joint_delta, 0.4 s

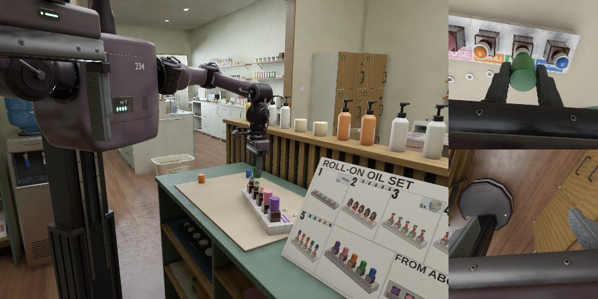R joints -5 132 15 106 -84 42 115, 402 -400 426, 0 0 -100, 0 -100 0, 110. L joints 69 94 -83 118 -77 -5 154, 329 422 153, 0 0 -100, -64 77 0, 30. Torso joints 858. Base. Camera 666 -571 478, -42 88 -23, 90 43 -1

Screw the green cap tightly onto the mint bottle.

L481493486491531486580492 B500500500
